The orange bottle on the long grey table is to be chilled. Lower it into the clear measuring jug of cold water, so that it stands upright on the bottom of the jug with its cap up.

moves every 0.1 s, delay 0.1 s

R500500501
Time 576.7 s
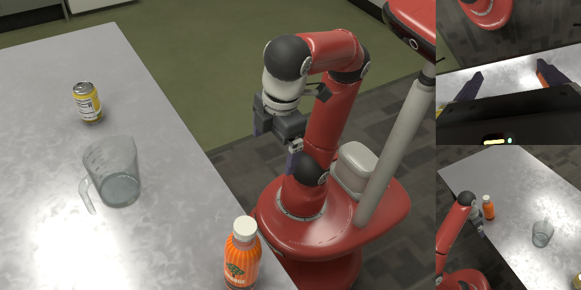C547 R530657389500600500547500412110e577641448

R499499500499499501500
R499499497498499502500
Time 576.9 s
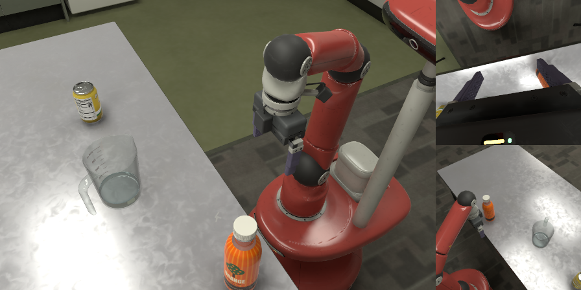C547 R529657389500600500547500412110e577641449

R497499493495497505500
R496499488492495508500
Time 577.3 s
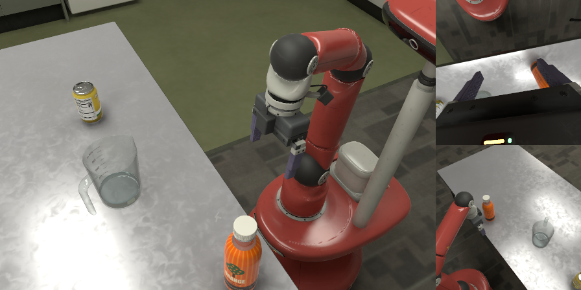C547 R528657385492599492552497414110e579641450

R493496482487492513500
R493496481487492513500
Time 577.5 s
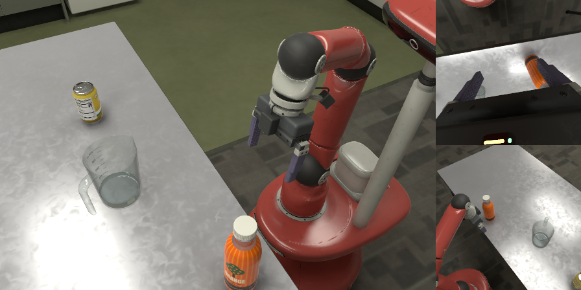C547 R527656380482596480558494419110e583642453

R494496482487493513500
R494496481487493513500
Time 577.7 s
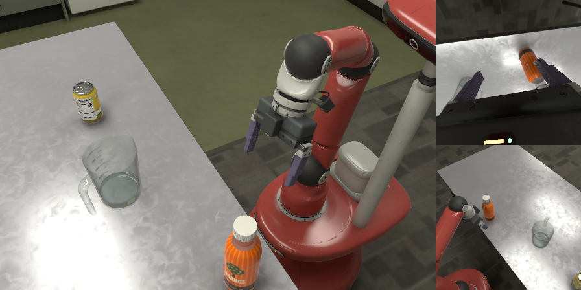C547 R525656376474592470563492422110e586642456

R494495482487492513500
R494495482487492513500
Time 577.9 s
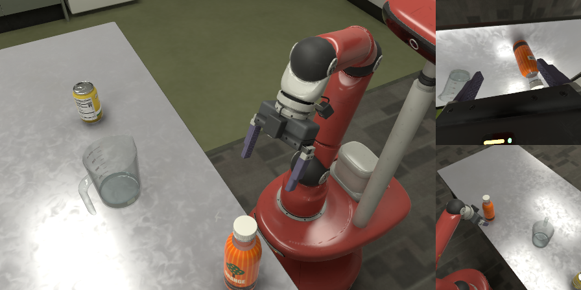C547 R524655372468586460568491427110e588643459

R494495482487493514500
R494495482486493514500
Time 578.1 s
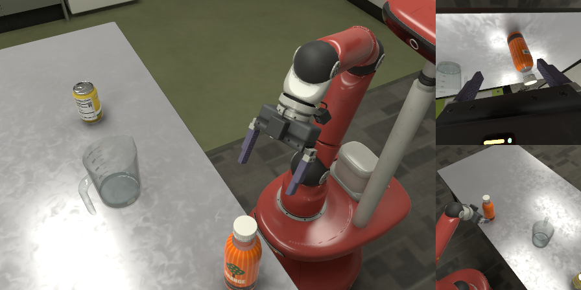C547 R523654368463579451572492431110e591644462

R494495482486492513500
R494495483487492513500
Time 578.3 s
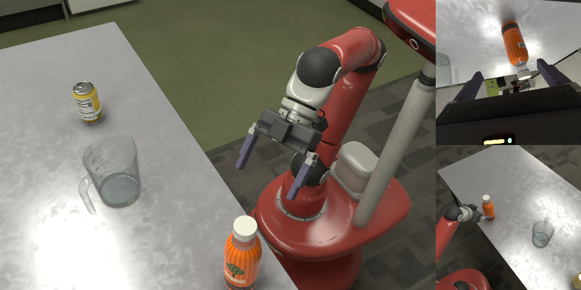C547 R522653364459570441577492436110e592645465

R495495482487492513500
R495495483487493513500
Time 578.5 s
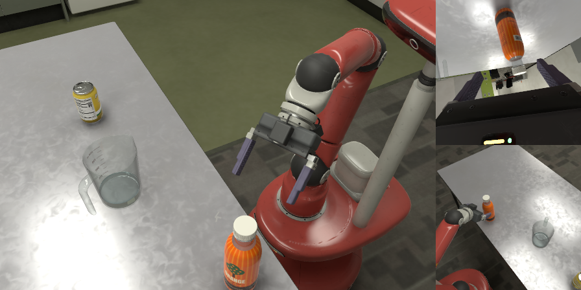C547 R521652360456560433581494442110e593646467

R495495484488493512500
R495495485489493512500
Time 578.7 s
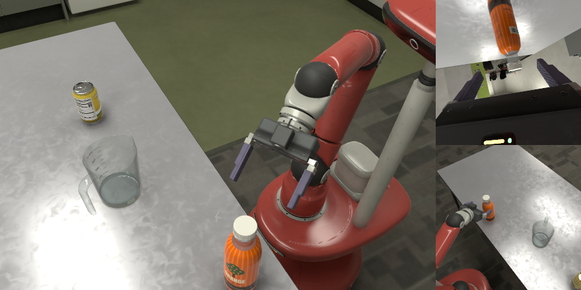C547 R520651357455550426584497446110e593646470

R495496488491495509500
R497497493493497506500
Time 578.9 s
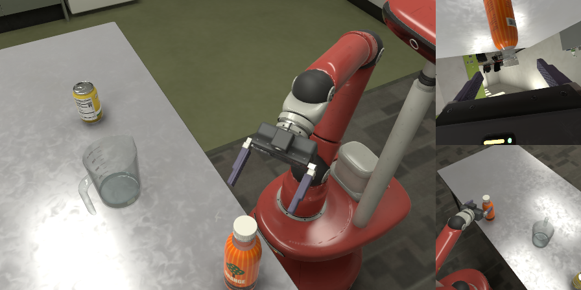C547 R520650355455543422586499449110e593647471

R498498497496498503500
hold
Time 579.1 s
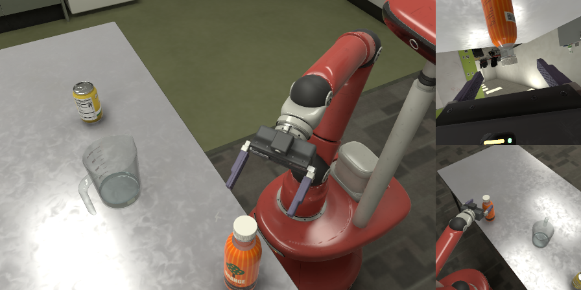C547 R519650353455538419587500451110e591647472

hold
R499500500500500500500
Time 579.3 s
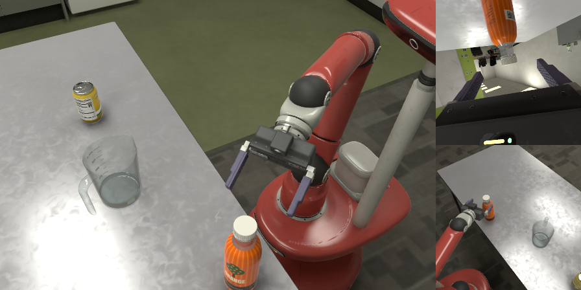C547 R519650353455538419587500451110e591647472

R497502496
R494505491500500500486
R489509482
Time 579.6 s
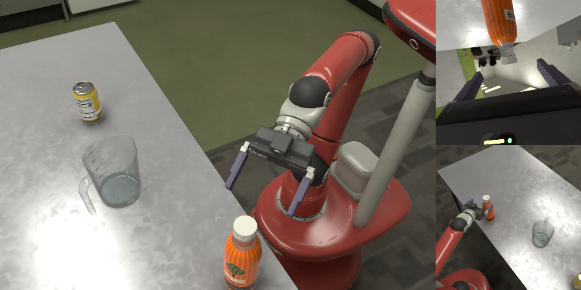C547 R518650352455537419587500451110e590646471

R485511475500500500468
R483513471
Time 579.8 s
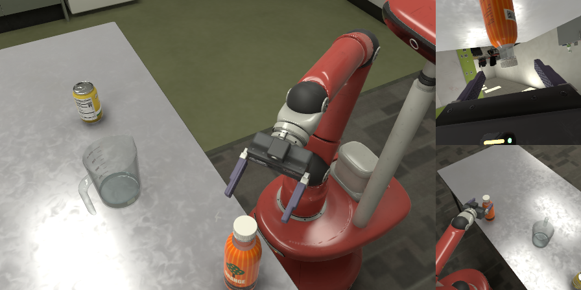C547 R516652348455538419587500451089e587644466

R484512472499500500486
R488509479
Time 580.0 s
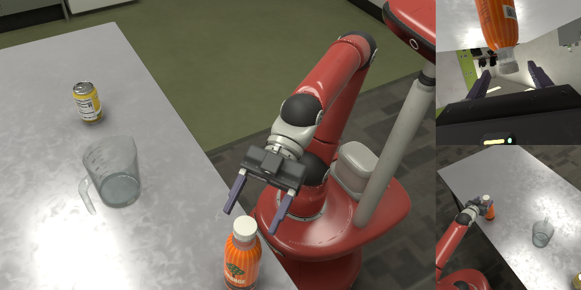C547 R513655341455538419587500451069e584643461

R492505488
R497502496
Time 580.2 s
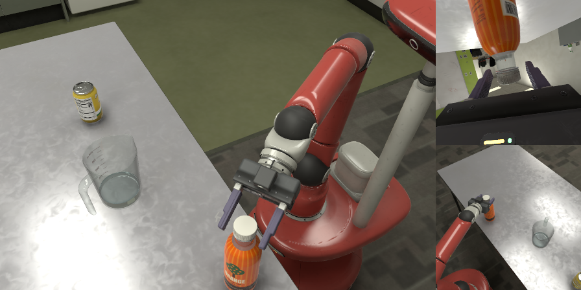C547 R511657338455537419587500451068e582642459

R499500499
hold
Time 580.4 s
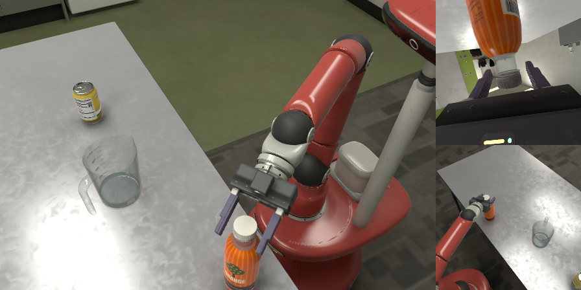C547 R510657336455537419587500451068e581642458

R500499501500500500460
hold
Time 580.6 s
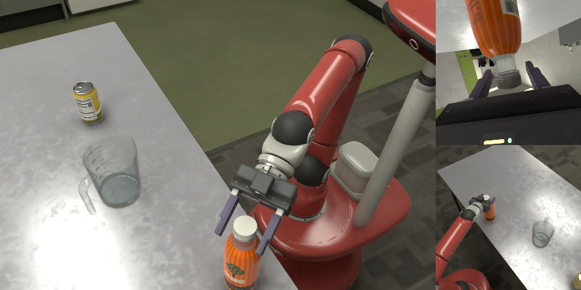C547 R510657336455537419587500451068e581642458

hold
hold
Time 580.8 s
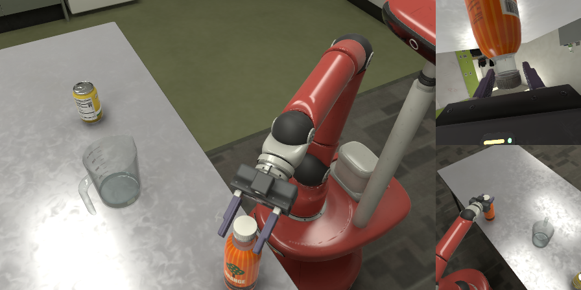C547 R510657336455537419587500451042e582642458

hold
hold
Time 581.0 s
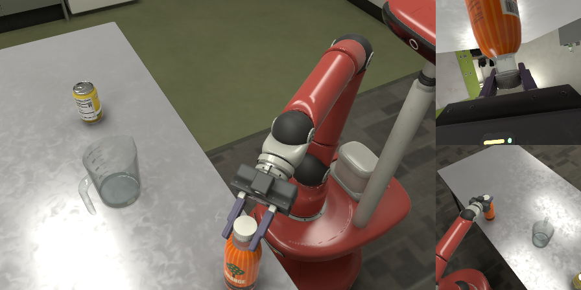C547 R510657336455537419587500451040e582642458

hold
hold
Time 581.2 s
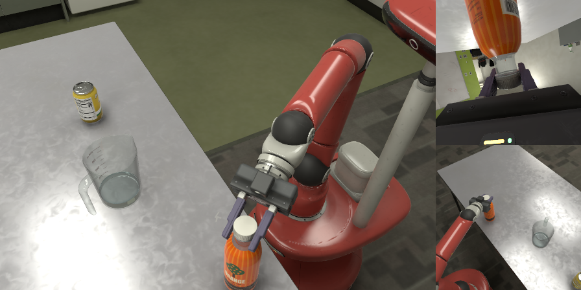C547 R510657336455537419587500451040e582642458

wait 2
R500499502
hold
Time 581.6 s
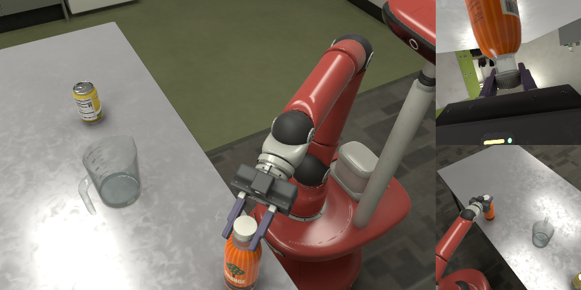C547 R510657336455537419587500451040e582642458

hold
R500492501
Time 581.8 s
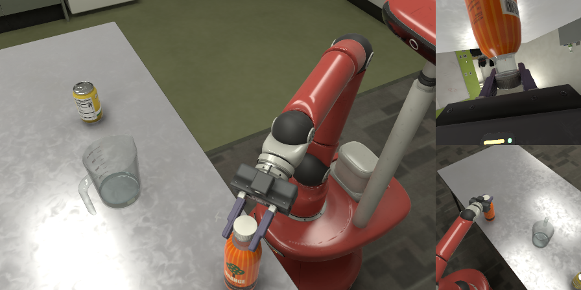C547 R510657336455537419587500451040e582642458

R500484502
R500469502
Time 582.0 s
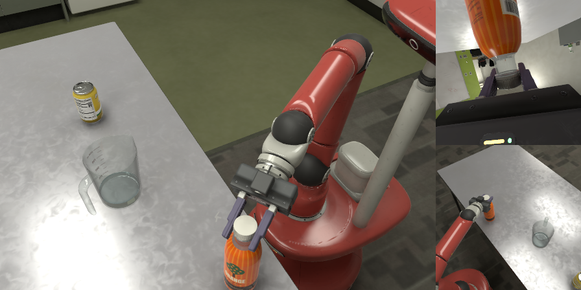C547 R510656336455538419587500451040e582642458

R500457503
R498447505
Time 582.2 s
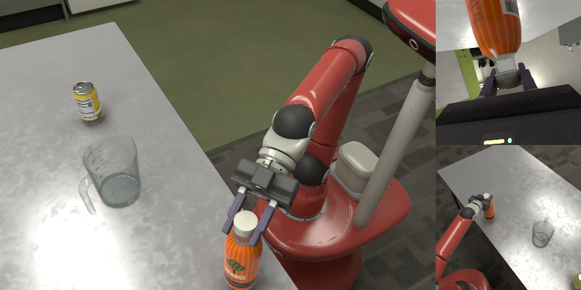C547 R510649336455538419587500451040e581642457

R493444508500502500500
R484446514499505500500
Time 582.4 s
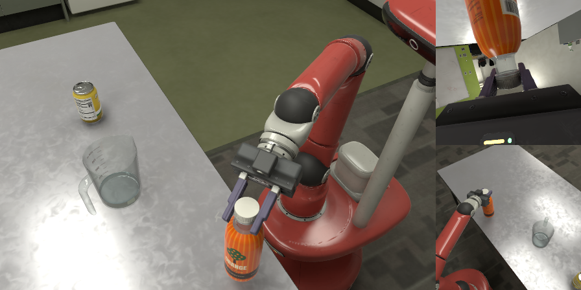C547 R509639337455538419587500451040e580641455

R475452520499507501500
R466461528499510501500
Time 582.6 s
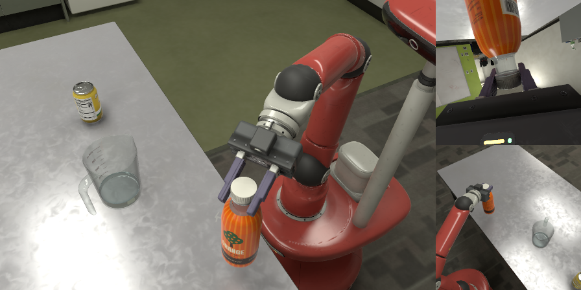C547 R507630339453538421586500449040e579641453

R461470532500512501500
R456480535500513500500
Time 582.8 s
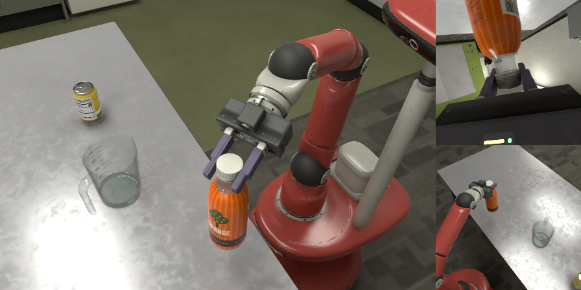C547 R498621346446538425581500441040e576641450

R454488537499513500500
R453494538499514500500
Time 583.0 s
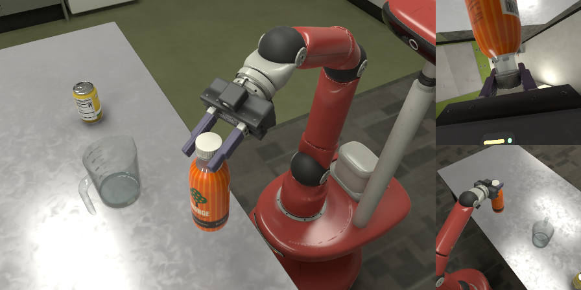C547 R489618353439538430575500434040e574641449

R454495538500514501500
R454498537500514501500
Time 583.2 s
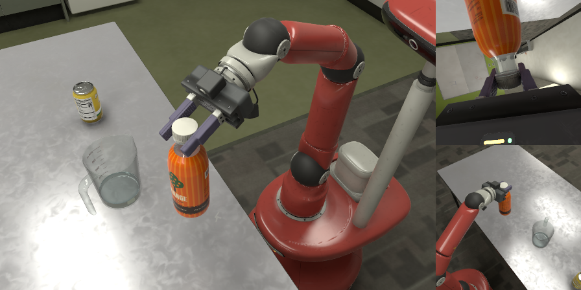C547 R479617361432538437568500427040e573640447

R454499538500513500500
R454498538500513500500
